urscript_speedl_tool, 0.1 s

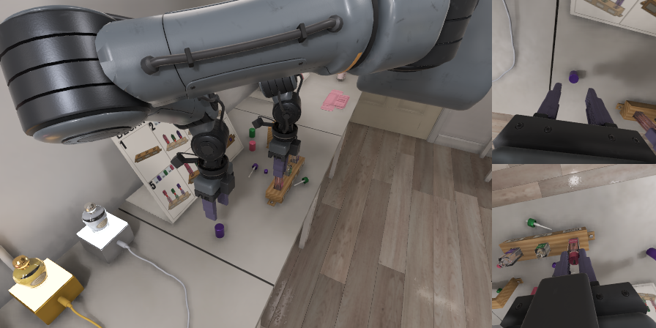R 105 539 621, 0 100 0, -45 0 -89, 20. L -70 527 463, 0 100 0, 46 0 89, 46. Camera 1440, 0 64 77, 100 0 0

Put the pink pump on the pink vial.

speedl(in_tool([0.002, 0.010, 0.000, 0.00, 0.00, 1.98]), a=5) # right
rq_move(210) # right
speedl(in_tool([0.000, 0.000, 0.000, 0.00, 0.00, 0.00]), a=5) # left
rq_move(131) # left
